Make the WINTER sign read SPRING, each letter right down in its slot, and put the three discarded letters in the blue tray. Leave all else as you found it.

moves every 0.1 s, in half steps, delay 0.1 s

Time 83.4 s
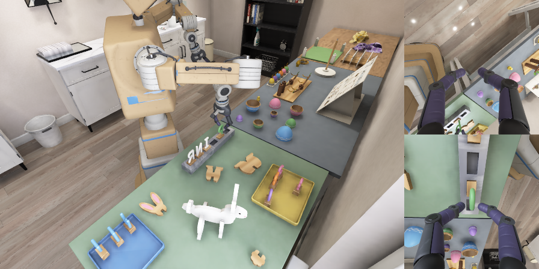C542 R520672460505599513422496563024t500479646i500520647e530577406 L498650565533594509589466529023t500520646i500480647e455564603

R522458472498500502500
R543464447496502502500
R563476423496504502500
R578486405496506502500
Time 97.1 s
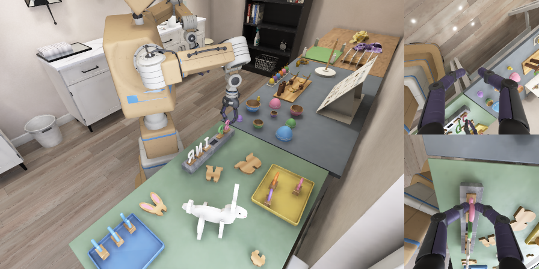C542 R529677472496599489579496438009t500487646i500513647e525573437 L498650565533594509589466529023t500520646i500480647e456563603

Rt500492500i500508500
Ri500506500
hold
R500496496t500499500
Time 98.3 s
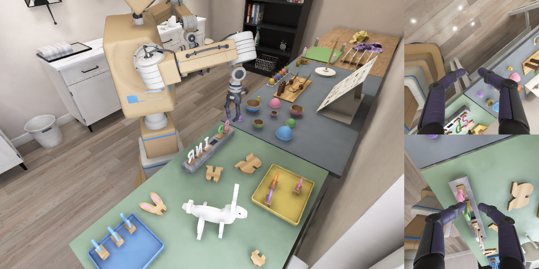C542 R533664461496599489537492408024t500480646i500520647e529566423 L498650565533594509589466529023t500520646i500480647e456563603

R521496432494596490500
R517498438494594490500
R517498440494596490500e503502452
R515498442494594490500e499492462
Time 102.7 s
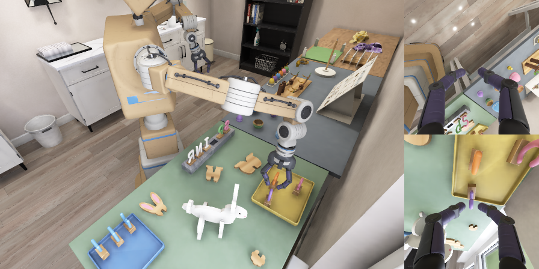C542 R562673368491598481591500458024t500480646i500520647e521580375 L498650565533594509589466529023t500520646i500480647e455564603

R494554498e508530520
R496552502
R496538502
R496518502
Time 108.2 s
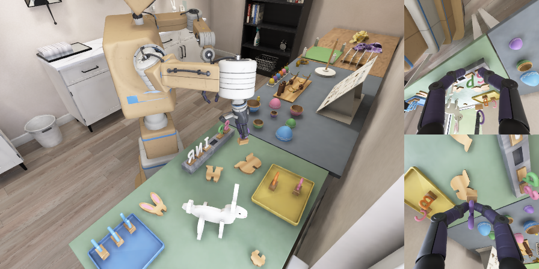C542 R537655423517598507459500591005t500489646i500510647e518563371 L508660498511594467595500530023t500520646i500480647e483575569

R477494548500432502500e512490524
R477494550500432500500
R475494552500430500500
R475494554500430500500
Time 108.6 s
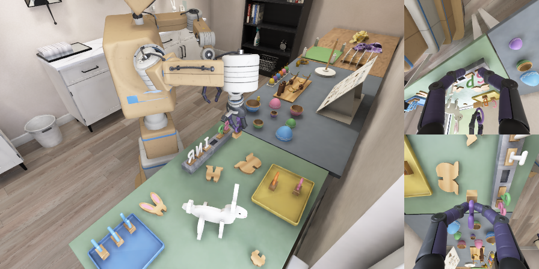C542 R532654434511598514420500560005t500489646i500510647e520561376 L508660498511594467595500530023t500520646i500480647e483575569

R473494556500432500500
R471494559500432500500
R471494563500432502500e519490560
R469494569500430500500
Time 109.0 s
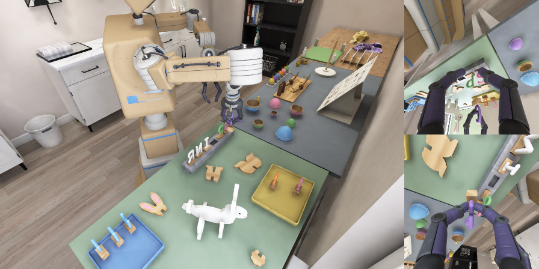C542 R527654446502599517401500515005t500489646i500510647e525560386 L508660498511594467595500530023t500520646i500480647e483575569

R469494569500436500500i500493498
R469494565500446500500
R475496550500460500500
R481496536500474500500
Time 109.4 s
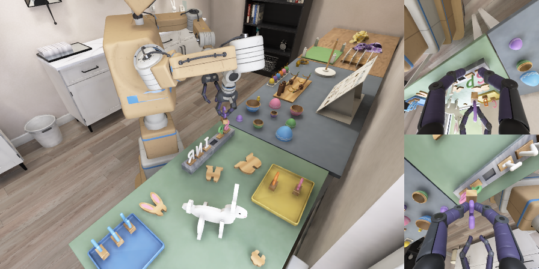C542 R521653459496599516403500476005t500489646i500510647e528559400 L508660498511594467595500530023t500520646i500480647e483575569

R488496522500486500500
hold
hold
hold
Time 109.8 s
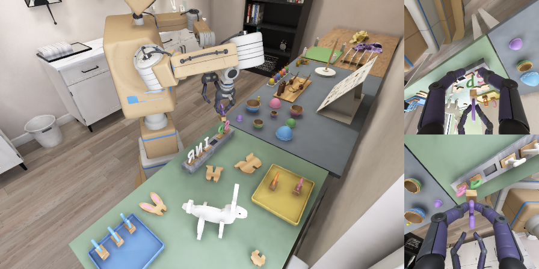C542 R520653461495599515405500470005t500489646i500510647e528559403 L508660498511594467595500530023t500520646i500480647e483575569

R496498500
hold
B500500496
B499499488
B499499478
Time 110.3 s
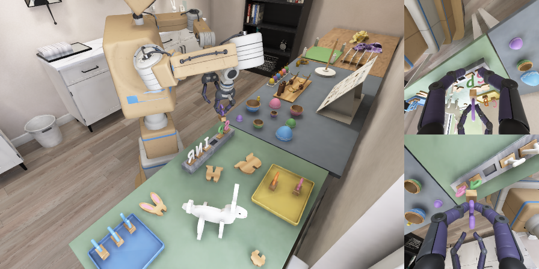C542 R520653460495599515404500471005t500489646i500510647e527559401 L509660497510594466596500529023t500520646i500480647e485575568

B498499468
B498498459
B497497450
B497497441
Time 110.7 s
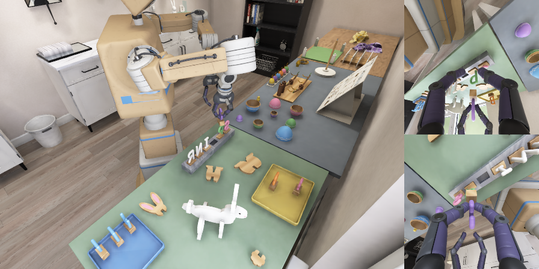C542 R517653449497599516402500482005t500489646i500510647e517559390 L510660486506594465598500517023t500520646i500480647e494575560

B496497434
B496497428
B496497423
B496496420
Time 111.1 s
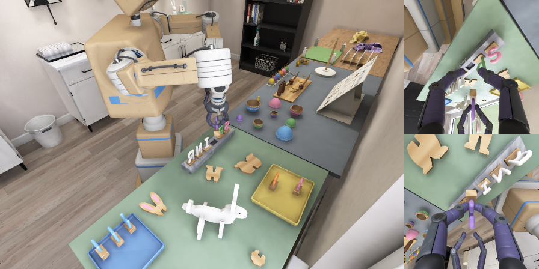C542 R509653431500599516400500502005t500489646i500510647e497559373 L509660469499594465600500497023t500520646i500480647e509575544

B495496415
B495496415
B495496417
B495496416
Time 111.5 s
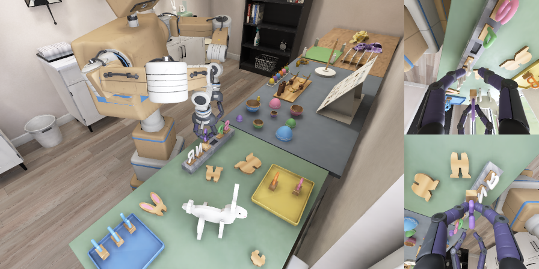C542 R494653411504599516404500526005t500489646i500510647e469559357 L504660448491594466596500473023t500520646i500480647e521575521

B496496419
B496497425
B496497428
B496497437
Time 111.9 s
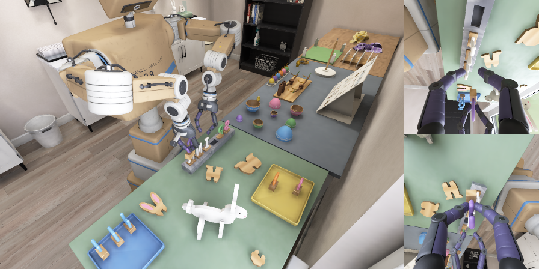C542 R477653397508599515412500547005t500489646i500510647e441559350 L495660430484594469588500453023t500520646i500480647e528575498

B497497443
B497498452
B498498460
B499499471
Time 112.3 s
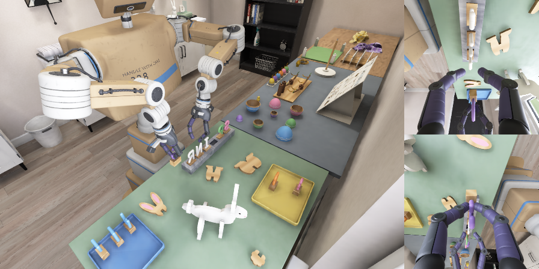C542 R464653389510599513420500559005t500489646i500510647e422559349 L486660420479594472580500440023t500520646i500480647e529575482

B499499481
hold
hold
hold
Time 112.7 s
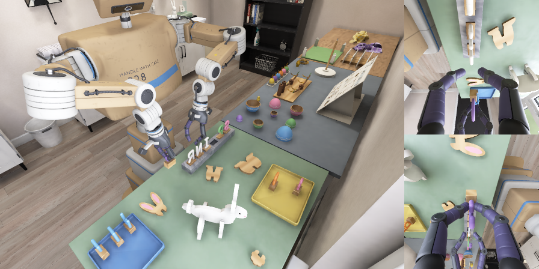C542 R461653388510599513422500562005t500489646i500510647e417559349 L484660418478594473578500438023t500520646i500480647e529575479

hold
L498512499500502500500
L496528495
L496534495500502500500
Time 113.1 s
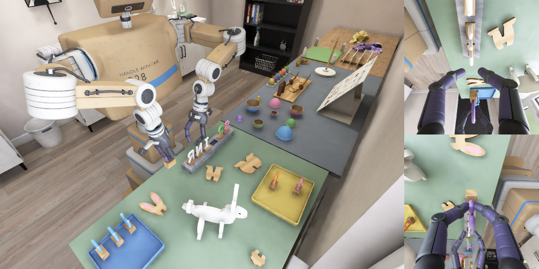C542 R461653388510599513422500562005t500489646i500510647e417559349 L484663417478594473578500437023t500520646i500480647e529578478

L498528496500504500500
L499516497
hold
hold
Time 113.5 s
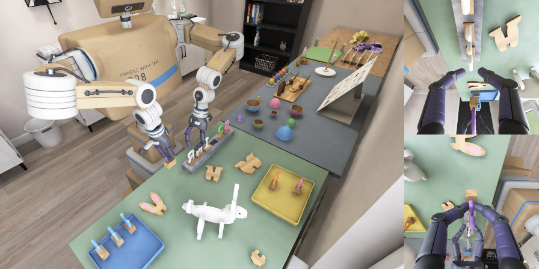C542 R461653388510599513422500562005t500489646i500510647e417559349 L484667416477594474577500436023t500520646i500480647e528580477

hold
hold
L497510505498498499500
L496524507
L496530507
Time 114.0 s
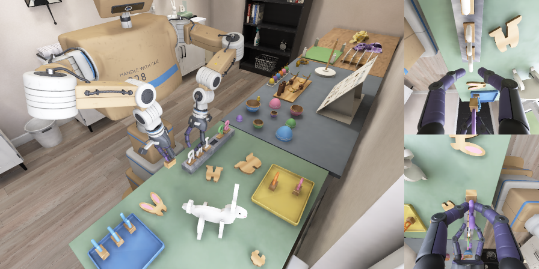C542 R461653388510599513422500562005t500489646i500510647e417559349 L484670417478594473577500436023t500520646i500480647e528582477

L498526503
L498516503
hold
hold
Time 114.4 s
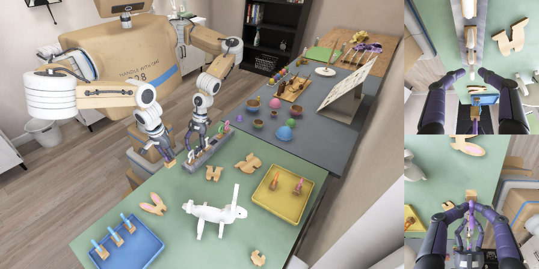C542 R461653388510599513422500562005t500489646i500510647e417559349 L483674417478594473577500436023t500520646i500480647e527585477

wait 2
Lt500494500i500506500
hold
Lt500494500i500506500
Lt500494500i500506500
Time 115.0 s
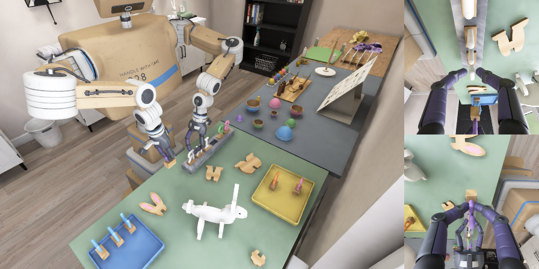C542 R461653388510599513422500562005t500489646i500510647e417559349 L483674417478594473577500436012t500515646i500486647e527585477

Lt500494500i500506500
Lt500494500i500506500
Lt500498499i500504498
Lt500495497i500509495
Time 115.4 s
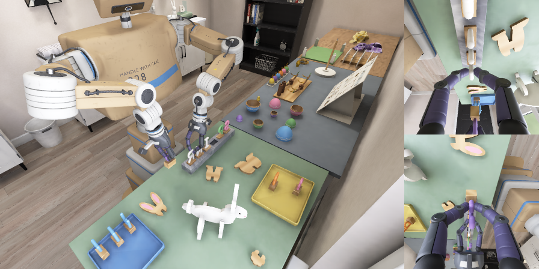C542 R461653388510599513422500562005t500489646i500510647e417559349 L483674417478594473577500436006t500511647i500488648e527585477

L499490502
Ri500492496 L499478502t500493497i500510496
L499458502i500509497
L499438502
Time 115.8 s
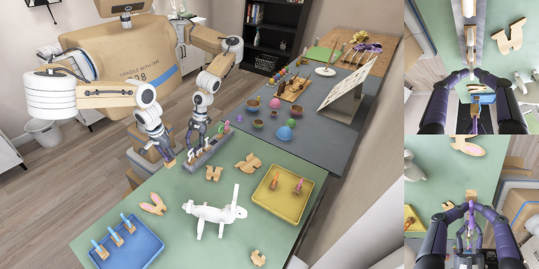C542 R461653388510599513422500562004t500489646i500510647e417559349 L483670417478594473577499436005t500511646i500489647e528583477

L499420502
L498408503
L503414509e508442513
L512430518e510448521
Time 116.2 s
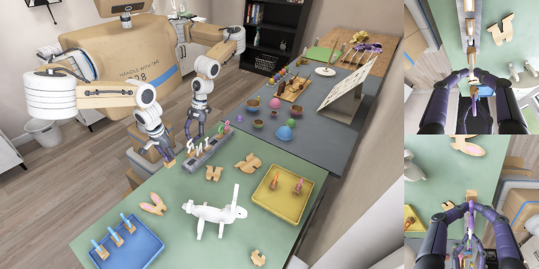C542 R461653388510599513422500562004t500489646i500510647e417559349 L484653417478594472577499437005t500511646i500489647e529571479

L531450540
L552468567503500499500
L569480588
L579492602504500498500
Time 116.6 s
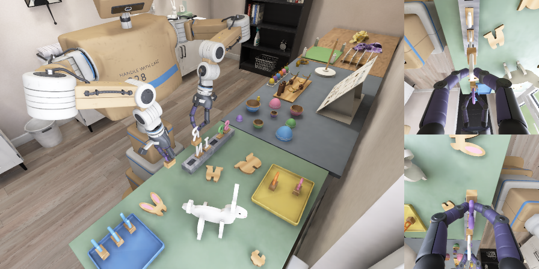C542 R461653388510599513422500562004t500489646i500510647e417559349 L494645429479594473577499437005t500511646i500489647e536566492

L577504598504500498500
L567514587504500498500
L552528567e513512568
L529542540503502499500
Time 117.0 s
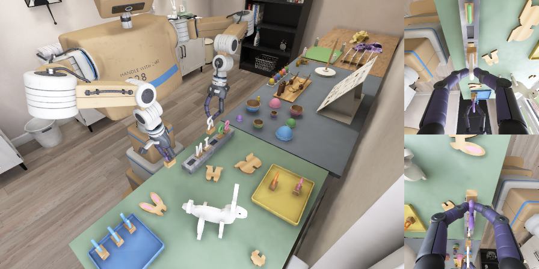C542 R461653388510599513422500562004t500489646i500510647e417559349 L508648447480595474577499437005t500511646i500489647e542567512

L514560519
L503574507
L499572502
L499556502
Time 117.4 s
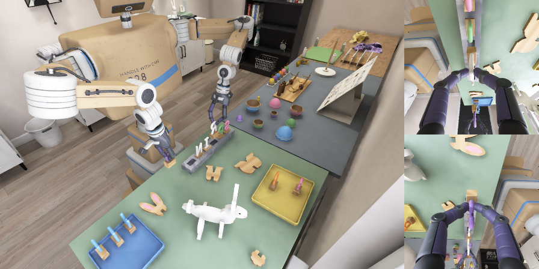C542 R461653388510599513422500562004t500489646i500510647e417559349 L510663449480595476577500436005t500511646i500489647e543576513

L497530501
L497510501
L496500502
hold
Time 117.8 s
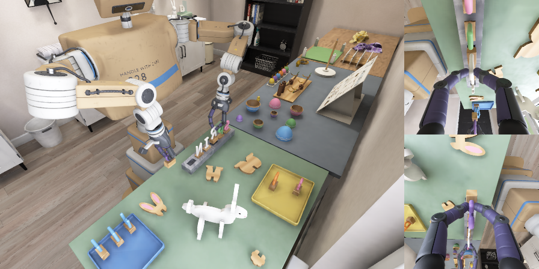C542 R461653388510599513422500562004t500489646i500510647e417559349 L510667449480595475577500436005t500511646i500489647e543579512

hold
hold
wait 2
L498498499
hold
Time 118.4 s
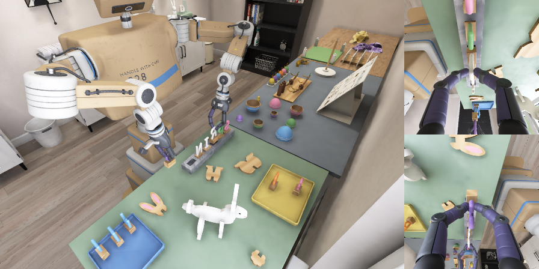C542 R461653388510599513422500562004t500489646i500510647e417559349 L510667449480595475577500436005t500511646i500489647e543579512

L497496498
L497496501
hold
hold
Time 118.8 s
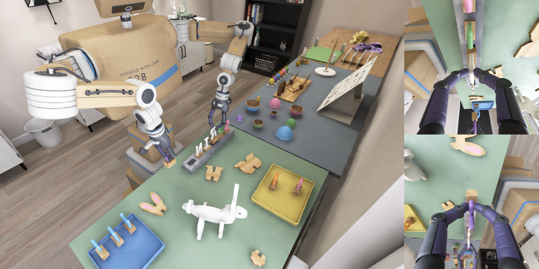C542 R461653388510599513422500562004t500489646i500510647e417559349 L510667449480595475577500436005t500511646i500489647e543579512

hold
hold
hold
L498500499506500499500
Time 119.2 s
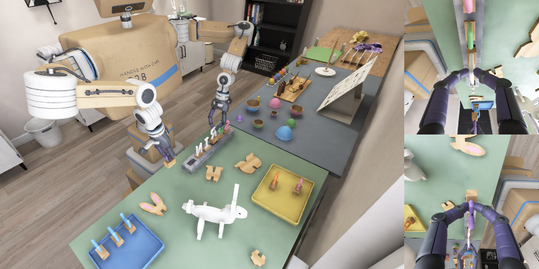C542 R461653388510599513422500562004t500489646i500510647e417559349 L510667449480595475577500436005t500511646i500489647e543579512

L499502497510500499500
L498504499
L499504502
Ri500493498 L499506502
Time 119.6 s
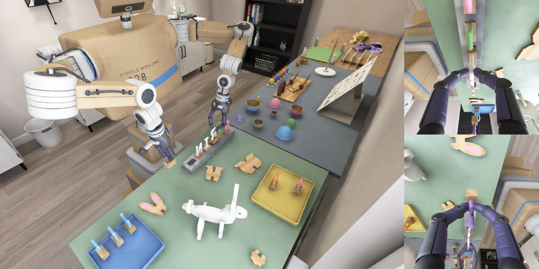C542 R461653388510599513422500562004t500489646i500510647e417559349 L510668448480596480577502436005t500511646i500489647e542579509

L499506502
L497504498
L493500496
L493500496
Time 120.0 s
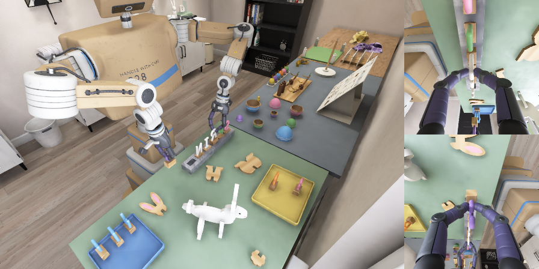C542 R461653388510599513422500562005t500489646i500510647e417559349 L510670448480596480577502436005t500511646i500489647e542580508

hold
L499502502499500502500
L501506506496500502500
L501504506496500502500
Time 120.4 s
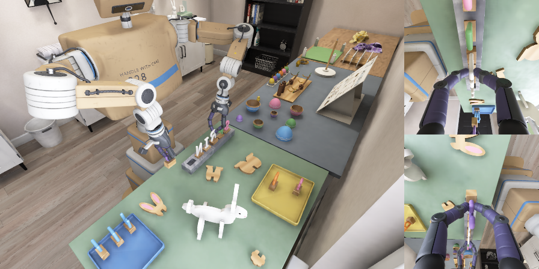C542 R461653388510599513422500562005t500489646i500510647e417559349 L510671448479595479577502436005t500511646i500489647e542581509

L499500504
hold
hold
L503500507494500506500
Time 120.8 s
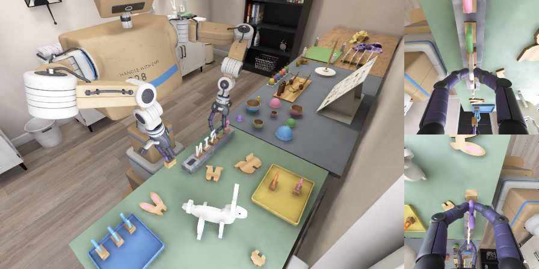C542 R461653388510599513422500562005t500489646i500510647e417559349 L510671448479595478577502436005t500511646i500489647e542582510

L507504512486500510500
L507506512487500508500
L503508509491500506500
L502508504
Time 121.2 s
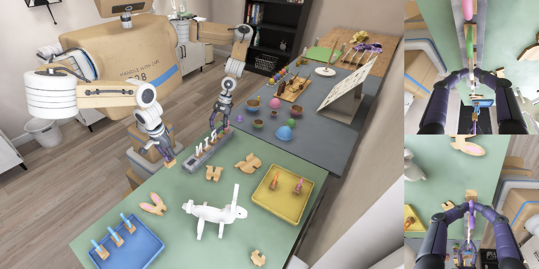C542 R461653388510599513422500562005t500489646i500510647e417559349 L511673450473592471577502436005t500511646i500489647e543584518

L499508502
hold
hold
hold
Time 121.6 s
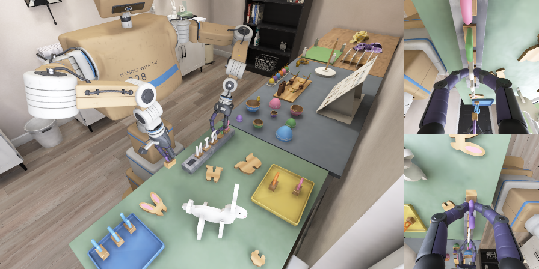C542 R461653388510599513422500562005t500489646i500510647e417559349 L511674450473592470577502436005t500511646i500489647e543585518

R509498515 Lt500497499i500505498
R523498534 Lt500499500i500501500
R545498563 Lt500502500i500498500
R561498583498502499500 Lt500504500i500496500
